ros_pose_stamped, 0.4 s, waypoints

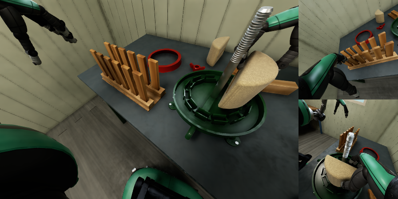R 510 -104 197, -37 11 -92, 23 97 3, 46, tips 14 10 124, 21 71 126, 4 70 125, -13 69 122, -28 68 110. L 379 402 275, 0 0 -100, -100 0 0, 96, tips 15 12 123, 21 -106 124, 4 -106 125, -13 -107 122, -28 -104 102. Base. Camera 218 35 381, 52 32 -79, 37 -92 -13
right_pose: {position: {x: 0.5095, y: -0.1042, z: 0.1969}, orientation: {x: -0.109, y: -0.974, z: -0.037, w: 0.195}}
right_gripper: {position: 0.0456}
right_thumb: {thumb_x: 0.0137, thumb_y: 0.0102, thumb_z: 0.1244}
right_index: {index_x: 0.0209, index_y: 0.0713, index_z: 0.1255}
right_middle: {middle_x: 0.0039, middle_y: 0.0704, middle_z: 0.1252}
right_ring: {ring_x: -0.0132, ring_y: 0.0692, ring_z: 0.1222}
right_little: {little_x: -0.0276, little_y: 0.0676, little_z: 0.1096}
left_pose: {position: {x: 0.3786, y: 0.4021, z: 0.2745}, orientation: {x: 0.707, y: -0.707, z: -0.001, w: 0.000}}
left_gripper: {position: 0.0960}
left_thumb: {thumb_x: 0.0150, thumb_y: 0.0120, thumb_z: 0.1231}
left_index: {index_x: 0.0211, index_y: -0.1056, index_z: 0.1242}
left_middle: {middle_x: 0.0040, middle_y: -0.1062, middle_z: 0.1253}
left_ring: {ring_x: -0.0126, ring_y: -0.1069, ring_z: 0.1215}
left_little: {little_x: -0.0282, little_y: -0.1044, little_z: 0.1022}
base: {forward: 0.0000, left: 0.0000, turn_left: 0.000}

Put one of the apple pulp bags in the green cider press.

right_pose: {position: {x: 0.5099, y: -0.1032, z: 0.1979}, orientation: {x: -0.108, y: -0.974, z: -0.037, w: 0.197}}
right_gripper: {position: 0.0312}
right_thumb: {thumb_x: 0.0159, thumb_y: 0.0564, thumb_z: 0.1113}
right_index: {index_x: 0.0201, index_y: 0.0466, index_z: 0.1175}
right_middle: {middle_x: 0.0046, middle_y: 0.0575, middle_z: 0.1210}
right_ring: {ring_x: -0.0128, ring_y: 0.0651, ring_z: 0.1215}
right_little: {little_x: -0.0280, little_y: 0.0656, little_z: 0.1095}
left_pose: {position: {x: 0.3782, y: 0.4021, z: 0.2747}, orientation: {x: 0.707, y: -0.707, z: -0.001, w: 0.000}}
base: {forward: 0.0001, left: 0.0002, turn_left: 0.001}
